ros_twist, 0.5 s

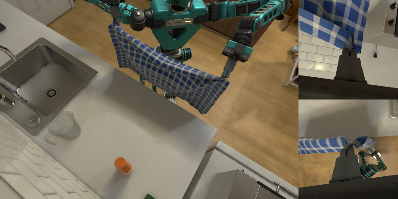R 152 -340 363, 46 1 -89, -59 -75 -31, 2. L 530 55 366, 68 -52 -52, 60 80 0, 2. Camera 865 -345 933, -44 12 -89, 19 98 4

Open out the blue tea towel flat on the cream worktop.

right_twist: {linear: {x: 0.142, y: -0.138, z: -0.045}, angular: {x: -0.20, y: 0.19, z: -0.10}}
right_gripper: {position: 0.000}
left_twist: {linear: {x: 0.137, y: -0.139, z: -0.047}, angular: {x: -0.15, y: -0.19, z: 0.07}}
left_gripper: {position: 0.000}
